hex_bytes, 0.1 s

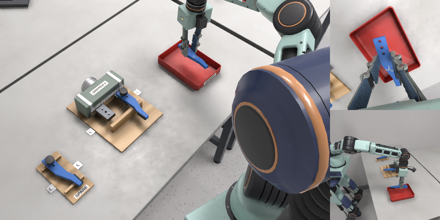R 130 895 930, 0 100 -1, 86 1 52, 27. Base. Camera 1845, 4 81 59, 100 -5 0

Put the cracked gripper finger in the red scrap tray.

7FE80187A800800800E07800800800
